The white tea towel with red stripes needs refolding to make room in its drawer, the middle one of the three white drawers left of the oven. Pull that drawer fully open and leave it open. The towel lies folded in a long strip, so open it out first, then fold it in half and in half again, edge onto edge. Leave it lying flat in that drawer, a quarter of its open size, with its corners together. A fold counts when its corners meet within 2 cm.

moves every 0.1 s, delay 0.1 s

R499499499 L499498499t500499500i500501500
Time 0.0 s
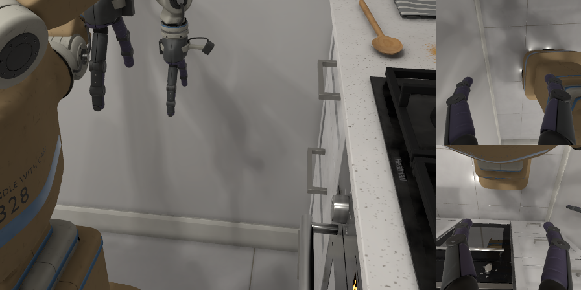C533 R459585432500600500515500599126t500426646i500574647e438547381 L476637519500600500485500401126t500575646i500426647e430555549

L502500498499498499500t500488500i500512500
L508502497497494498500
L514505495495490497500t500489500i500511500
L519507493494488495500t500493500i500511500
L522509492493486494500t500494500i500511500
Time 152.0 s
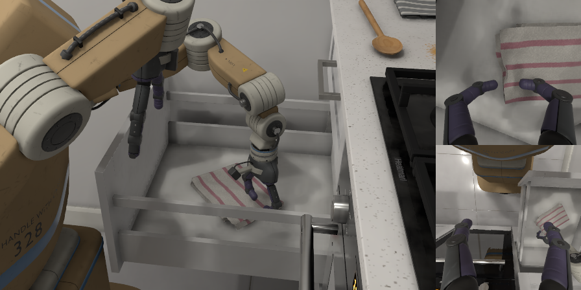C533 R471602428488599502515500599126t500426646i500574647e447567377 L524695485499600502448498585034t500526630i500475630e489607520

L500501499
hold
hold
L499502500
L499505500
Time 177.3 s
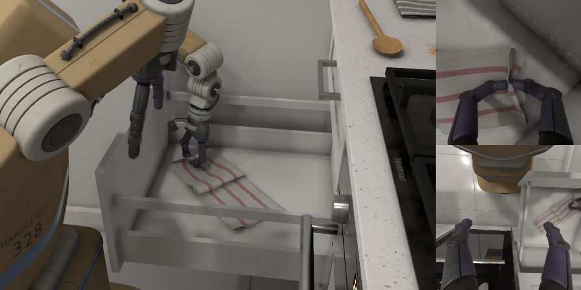C533 R471603428488599502515500599126t500426646i500574647e448567377 L480701538482598489447500585000t500510630i500493630e450601559

L500481498t500498499i500503499
L501480498
L500482497
L499487498
L499492499
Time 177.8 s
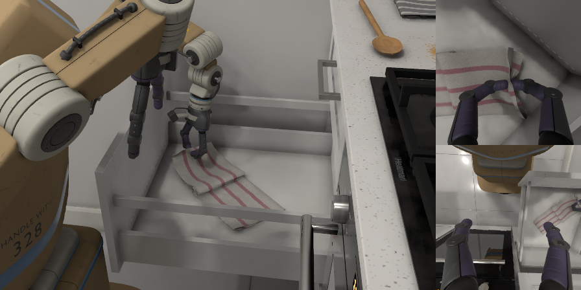C533 R471603428488599502515500599126t500426646i500574647e448567377 L481692536482598490448500585001t500510630i500493630e448597559

hold
hold
hold
hold
L500491497500500499500
L502484494500500498500
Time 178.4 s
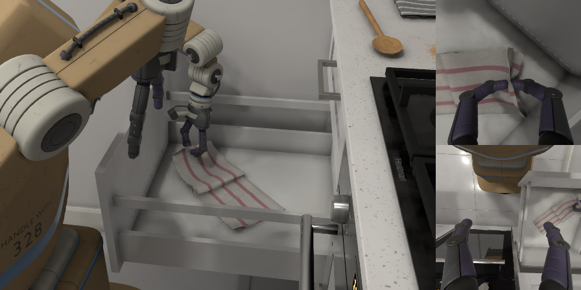C533 R471603428488599502515500599126t500426646i500574647e448567377 L481691536482598489447500585001t500510630i500493630e448596559

L504477491501500498500
L505472489501500498500
L507470486500499497500
L508470483500499497500
L510470482500500498500
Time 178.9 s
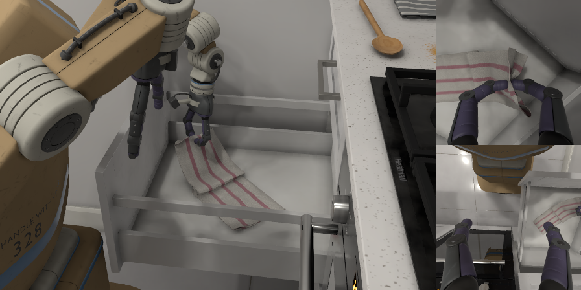C533 R471603428488599502515500599126t500426646i500574647e448567377 L484678531487599490447502585001t500510630i500493630e446589557

L512470479500500498500
L515473477500499497500
L516477474500499497500
L517483472500500497500t500497498i500504498
L519489471500500497500
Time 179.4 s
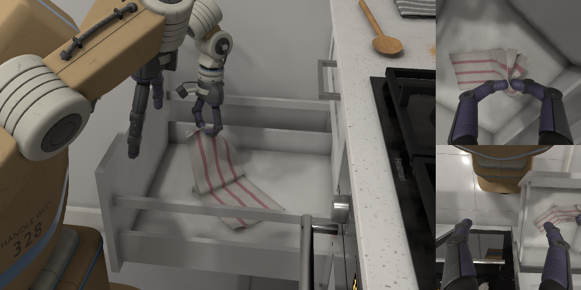C533 R471603428488599502515500599126t500426646i500574647e448567377 L493665519492599491446503584001t500510630i500493630e449579549

L520497470500499496500t500498499
L519506470500499496500t500497498
L518512472500499497500i500505498
L518516474500499497500t500496498i500506497
L517520475500500496500t500496497i500507496
